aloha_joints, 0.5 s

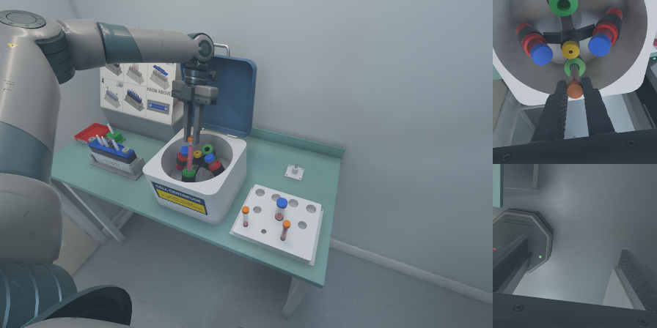R joints -5 121 25 114 -54 93 -146, 417 -436 480, 0 0 -100, 0 -100 0, 128. L joints 108 46 -118 82 117 -99 30, 570 380 257, -43 1 -90, -3 -100 0, 21. Torso joints 759. Base. Head 21 45. Camera 131 28 686, 66 25 -71, 35 -94 0
[1.885, 0.797, -2.058, 1.439, 2.045, -1.729, 0.526, 0.16, -0.083, 2.112, 0.441, 1.995, -0.943, 1.622, -2.555, 1.00, 0.759, 0.000, 0.000, 0.000, 0.361, 0.789]

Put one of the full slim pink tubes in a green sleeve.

[1.833, 0.842, -2.098, 1.542, 2.003, -1.618, 0.564, 0.12, -0.083, 2.112, 0.441, 1.994, -0.943, 1.622, -2.555, 1.00, 0.759, 0.000, 0.000, 0.000, 0.360, 0.789]
